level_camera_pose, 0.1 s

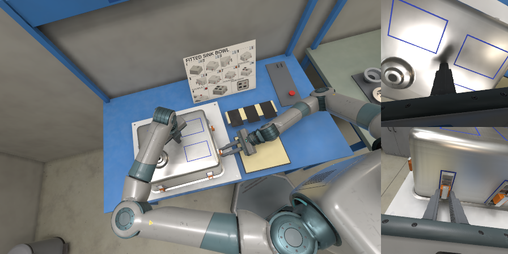R 48 959 254, -82 54 -20, -23 0 97, 23. L -174 832 289, -1 100 0, 73 0 68, 0. Base. Camera 1018, -12 91 39, 99 13 0
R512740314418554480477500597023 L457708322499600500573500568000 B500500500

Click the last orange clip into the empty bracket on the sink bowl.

R511740314418554480477500597044 L457713322500600500573500568000
